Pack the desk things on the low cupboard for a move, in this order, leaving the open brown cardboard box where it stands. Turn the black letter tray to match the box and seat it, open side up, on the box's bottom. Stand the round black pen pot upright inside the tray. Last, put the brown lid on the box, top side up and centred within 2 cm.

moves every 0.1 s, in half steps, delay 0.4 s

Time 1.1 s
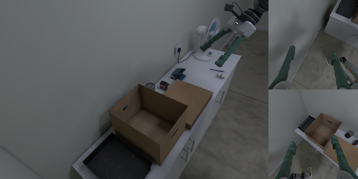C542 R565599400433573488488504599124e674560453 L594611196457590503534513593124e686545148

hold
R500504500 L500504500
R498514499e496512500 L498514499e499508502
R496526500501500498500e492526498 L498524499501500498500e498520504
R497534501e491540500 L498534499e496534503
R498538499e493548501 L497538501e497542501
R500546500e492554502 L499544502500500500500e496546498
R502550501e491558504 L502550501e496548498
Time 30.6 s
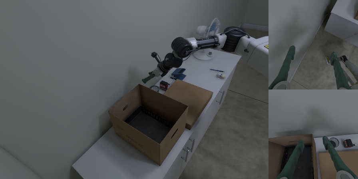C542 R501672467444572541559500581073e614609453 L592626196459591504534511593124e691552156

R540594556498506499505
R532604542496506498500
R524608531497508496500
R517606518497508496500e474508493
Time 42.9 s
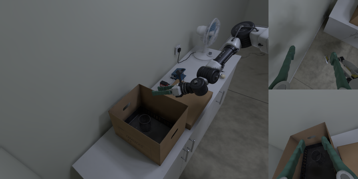C542 R512674435418540541554532578059e628606455 L592601196459591504534511593124e692519160

R518494510501502523500
R521494511500504525496
R529498513497506526500e488550480
R534500516495508527500e497562480
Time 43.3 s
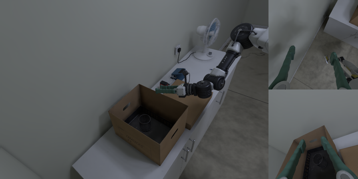C542 R517672437413525541549541577055e629609454 L592601196459591504534511593124e692519160

R534504516494510524500e506568481
R533512515490514515500e517562486
R529518513485516508500e528556490
R527520512485516503503e536554492
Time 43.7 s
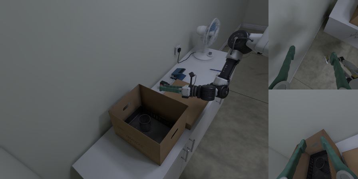C542 R523671439411513544544550575051e628615452 L592601196459591504534511593124e692519160

R528520515486516501503e541552492
R534526516479518500503e541552491
R541534520474522497496e543554487
R547538523471526495495e544554485
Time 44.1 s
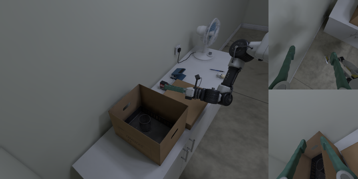C542 R530674443415509552546561565051e632627450 L592601196459591504534511593124e692519160

R550542525466530495500e544552483
R556546526463532496500e543550480
R560548528462532495500e540540481
R559548525463534493500e534534487
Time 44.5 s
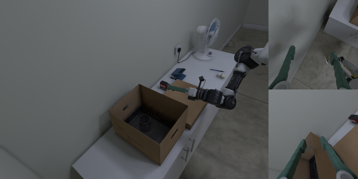C542 R539682447425523563557570543049e644640448 L592601196459591504534511593124e692519160

R555546525464532494500e529520493
R549544522466530495500e540514501
R552544517469526495500e559526491
R554540513472524496500e573550471
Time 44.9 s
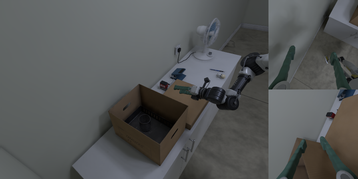C542 R552692453443544569566575506049e653649445 L592601196459591504534511593124e692519160

R561544510474522497500e579566447
R574548501478516502500e591560440
R589554491485512508500e608548438
R598560483492508511500e621536436
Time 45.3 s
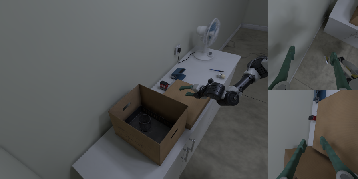C542 R564702456458562566566571475049e665655441 L592601196459591504534511593124e692519160

R598556478495504513500e621514440
R595552476498504512500
R584548479499502511500
R563538484498502508500
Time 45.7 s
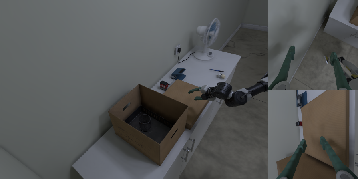C542 R583714454462569561560569460049e688667426 L592601196459591504534511593124e692519160

R541526488499500506500
R522514494
R507504499500500500500
hold
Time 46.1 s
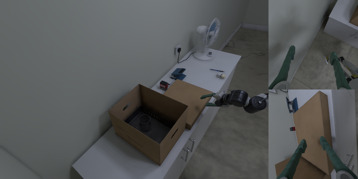C542 R600723450458567561554572457049e706665420 L592601196459591504534511593124e692519160

hold
hold
hold
R495514504
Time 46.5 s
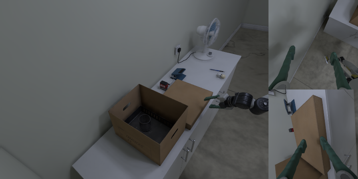C542 R604725449457567561553573457049e712663418 L592601196459591504534511593124e692519160

R492530511499500502500
R486548517501500503500
R484558521501498503500
R487558516
R493550510499498502500
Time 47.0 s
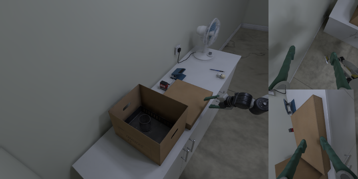C542 R603727450457567561553573457049e712664418 L592601196459591504534511593124e692519160

R497540505
R500530500
R501516498
hold
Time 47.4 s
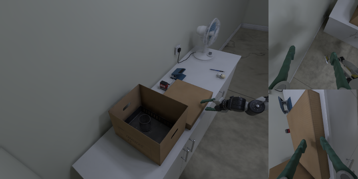C542 R600739454455566561552575458049e708666417 L592601196459591504534511593124e692519160

R510504494
R523504487
R533504481
R537504477
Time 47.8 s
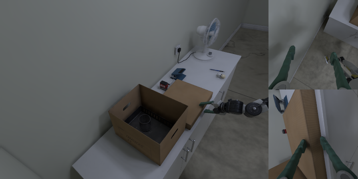C542 R599744454454565561551575458050e707667416 L592601196459591504534511593124e692519160

R534504480
R525504486
R515504494
R506502497499502497504
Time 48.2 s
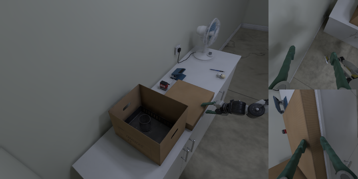C542 R603744452454565561551575458050e711666415 L592601196459591504534511593124e692519160

R503492499503502499500
R503482499505504503510
R501488498514510508500
R502502496523518512514
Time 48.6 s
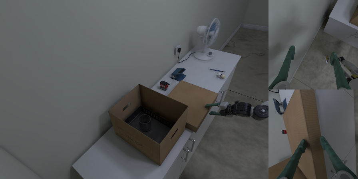C542 R608744449454565561551575458050e714665413 L592601196459591504534511593124e692519160

R506512497532524517500
R506514497535528519516
R506512494534526516500e433556396
R504510493529520513504e439542403
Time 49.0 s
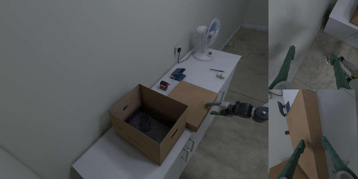C542 R608742449455561565547578460059e713668409 L592600196459591504534511593124e692519160

R498510499519514510500e451526430
R490508506511508506500e460516460
R492508507e480508482
hold
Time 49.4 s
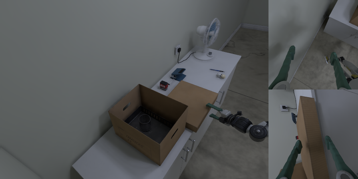C542 R610745448463535586529592475085e699682384 L592601196459591504534511593124e692519160

hold
hold
R500498504
R499498506
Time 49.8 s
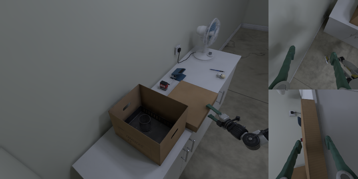C542 R608747449467527590524595480085e693685379 L592601196459591504534511593124e692519160

R500500504
hold
hold
R500500500
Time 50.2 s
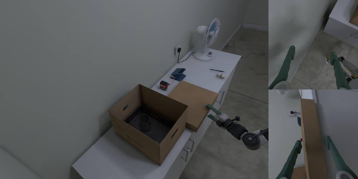C542 R608746449467527590524595480085e693685379 L592601196459591504534511593124e692519160

R500500500500498500460
R500500500500498500460
R500500500500500500460
R500500500500500500460
R500500500500500500460
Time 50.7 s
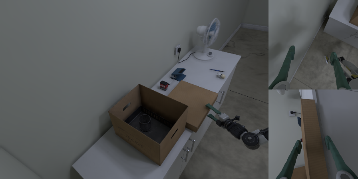C542 R608746449467527590524595480085e694684380 L592601196459591504534511593124e692519160

R500500500500500500490
R500500500500500500490
R500500500500500500490
hold
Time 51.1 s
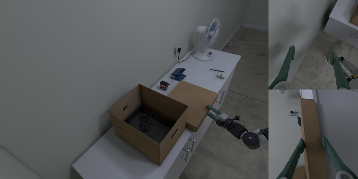C542 R608746449466527590524595480060e694684380 L592601196459591504534511593124e692519160

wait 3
R502486501
R503470504e522494498
R510452515500496500500e544486503
R518436526501490503500e562476524
R523428533503488504500
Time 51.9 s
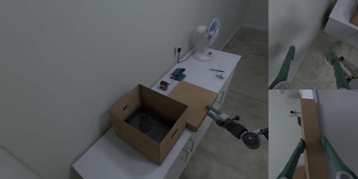C542 R608746449466527590524595480059e694684380 L592601196459591504534511593124e692519160

R526426537504488502500
R524424540504486502500
R522422544501482503500
R524420549501480503500
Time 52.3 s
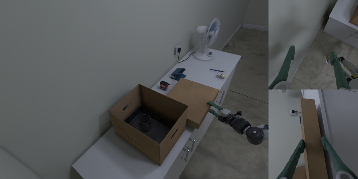C542 R610737452463529588526595480059e703681382 L592601196459591504534511593124e692519160

R522418555504476502500
R520418556504472502500
R517418557501472503500e566380579
R517418557499472502500e568388539
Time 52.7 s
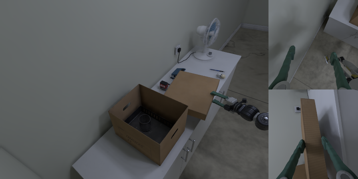C542 R616720461453529584528595483059e719670396 L592601196459591504534511593124e692519160

R520416556501470503500e561396517
R520416556501470503500e553404508
R520418556502472501500e543420500
R520428552502474501500e531442494
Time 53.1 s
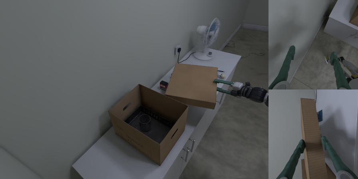C542 R620700475436528571530595490059e738640417 L592600196459591504534511593124e692519160

R517440544499478502500e521464491
R514458533499486502500e513486489
R507470520501492503500e507502488
R504484509e503508490
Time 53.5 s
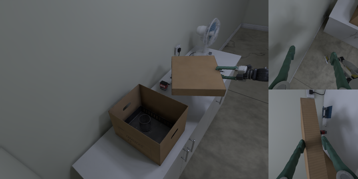C542 R624684485423528558532595496059e746625419 L592601196459591504534511593124e692519160

Re501506494
hold
hold
R489498494501498503500e496512498
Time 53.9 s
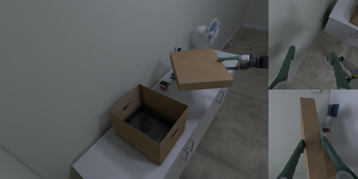C542 R627674493416528547532595500059e750620417 L592601196459591504534511593124e692519160

R479500489501494503500e493522496
R463500480499490502500e488538493
R450498475500488500500e482554490
R436496468500486500500e473568492
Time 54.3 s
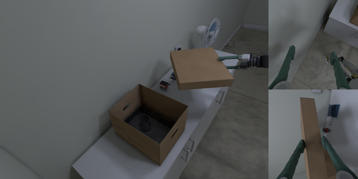C542 R627674493416528547531595500059e749621417 L592601196459591504534511593124e692519160

R426498460499484502500e462574495
R421498457499482502500e458552514
R418496458499480502500e457528534
R416496457499480502500e457516542
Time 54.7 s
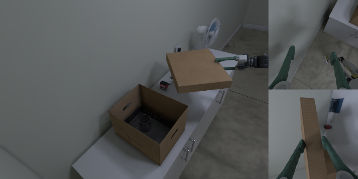C542 R619674489413527542531595503059e747628416 L592601196459591504534511593124e692519160

R415498456499482502500
R414498458500480500500
R411498459500480500500
R410498460500480500500
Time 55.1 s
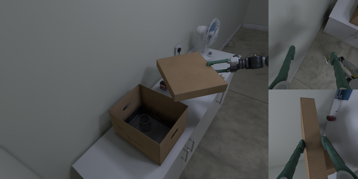C542 R602673480408527530531595507059e738639419 L592601196459591504534511593124e692519160

R408498460500478500500
R408498460498478499500
R406498460498480499500
R403496461499478497500
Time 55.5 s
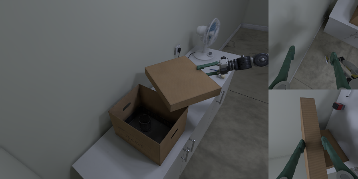C542 R580673470405528514529595512059e723641433 L592601196459591504534511593124e692519160

R400496462499478497500
R398498461499478497500
R400498462501478498500
R409498467500480496500
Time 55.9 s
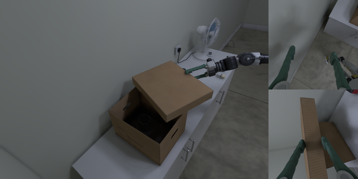C542 R559673461404529498528595516059e704641445 L592601196459591504534511593124e692519160

R418498471500482496500
R426498473499484497500
R434500476499486497500e415472513
R442500478501488498500e425466512
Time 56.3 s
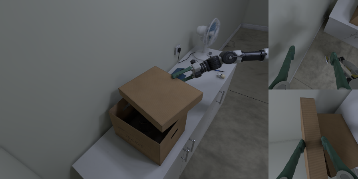C542 R540673454406531483527594521059e687638452 L592601196459591504534511593124e692519160

R456498485500490500500
R470500488498494499500
R486500492
hold
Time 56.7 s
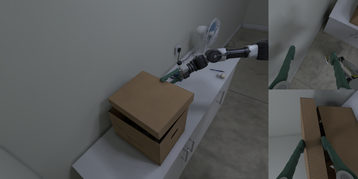C542 R523672448410534471527593524059e667632457 L592601196459591504534511593124e692519160

hold
hold
R499508497499498502500
R500518496498496499500
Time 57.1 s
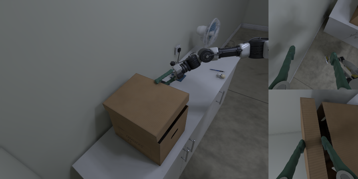C542 R515672446412535467527593526059e658629457 L592601196459591504534511593124e692519160

R501522498498498499500
R500520500
R501520498
R503514499
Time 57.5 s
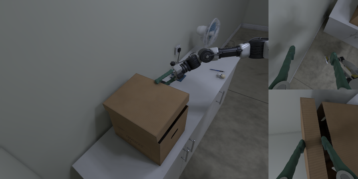C542 R516674446413535466527593526059e657630456 L592601196459591504534511593124e692519160

R506508501
R511504501
R513502500
R513502500
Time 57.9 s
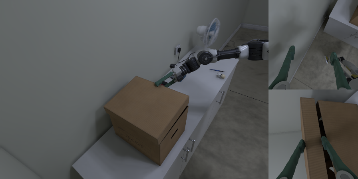C542 R516678445413535465527593526059e656632455 L592601196459591504534511593124e692519160

R511510501498500504500
R508518502497500505500
R506526501496498507500
R503526499496498507500
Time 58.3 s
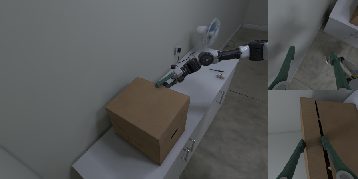C542 R518679446413535465527593526059e658632456 L592601196459591504534511593124e692519160

R502518501
R501510498
hold
hold
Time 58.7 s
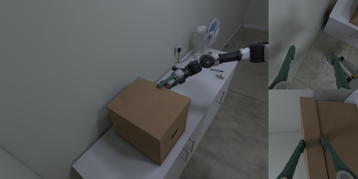C542 R519683446412530464521594525059e659636454 L592601196459591504534511593124e692519160

R498516499499500502500
R498534499497500505500
R497546501
R496548500
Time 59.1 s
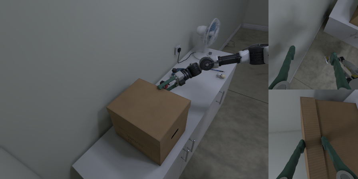C542 R519685446411530464522594525059e659637453 L592601196459591504534511593124e692519160

R498536499
R501522498499502502500
R500512500
hold
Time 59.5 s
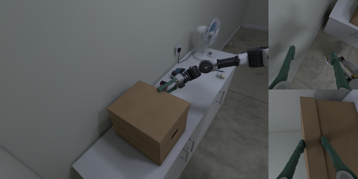C542 R519691446411528464520595524059e657641451 L592601196459591504534511593124e692519160

hold
hold
R500504500501500498524
hold
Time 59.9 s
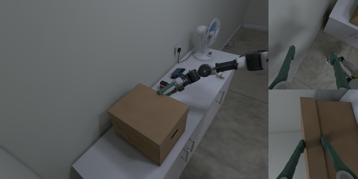C542 R519697446411527464519595523059e655644448 L592601196459591504534511593124e692519160

hold
hold
hold
hold
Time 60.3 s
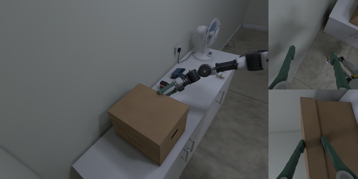C542 R519697446411527464519595524059e655644449 L592601196459591504534511593124e692519160

R506498506
R518496517
R536490531500500500505
R552482542
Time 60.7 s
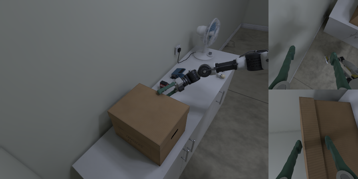C542 R519697446411527464520595524083e655644449 L592601196459591504534511593124e692519160

R558466545500500500518
R555450541
R543448530499498502516
R530462521
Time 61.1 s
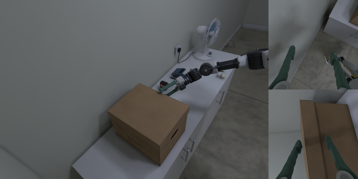C542 R523696449411528464520595524083e659642450 L592601196459591504534511593124e692519160

R516480513
R504490505500500500500
hold
hold
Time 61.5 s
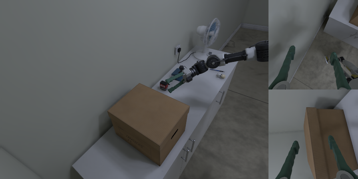C542 R534687458411528464520595524106e670633456 L592600196459591504534511593124e692519160

hold
hold
hold
hold
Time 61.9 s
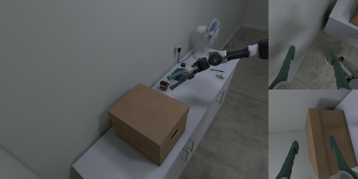C542 R537684460411528464520595524106e672631457 L592601196459591504534511593124e692519160

hold
hold
hold
hold
